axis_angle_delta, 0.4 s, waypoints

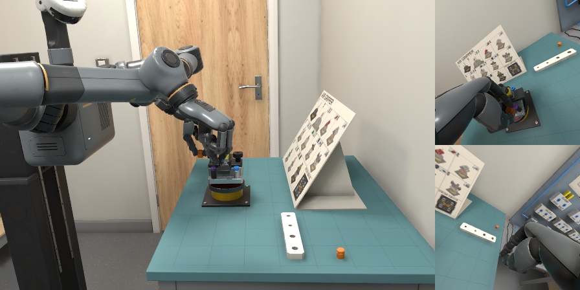R 509 -286 219, 0 -1 -100, 96 -27 0, 0, tips 14 42 122, 24 51 125, 6 44 68, -13 41 61. L 437 -50 165, 0 0 -100, -96 -29 0, 0, tips 14 -34 123, 24 -57 125, 6 -45 64, -13 -42 57. Base. Camera 584 -1019 467, -10 95 -28, 99 8 -6

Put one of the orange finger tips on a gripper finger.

right position: 0.1 0.1 0.1; rotation: 0.35 -0.92 -0.18 0.1; thumb: 0.2 0.2 -0.1; index: 0.0 -0.2 -0.1; middle: 0.0 0.0 0.0; ring: 0.0 0.0 0.0
left position: 4.8 2.4 8.0; rotation: 0.01 -0.08 1.00 1.9; gripper: 0.0; thumb: 0.7 -1.9 -0.7; index: -0.2 1.9 -0.9; middle: 0.0 0.0 0.0; ring: 0.0 -0.1 -0.1
base: 0.0 0.0 0.0
